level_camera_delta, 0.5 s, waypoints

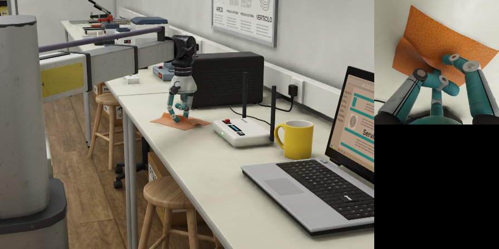R -15 492 1813, 0 100 0, -67 0 74, 29, tips 0 29 102, 17 10 148, -16 10 148. Camera 510, 0 27 96, 100 0 0

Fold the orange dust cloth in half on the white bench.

R500500500500500500471t500500500i487492496m513493496
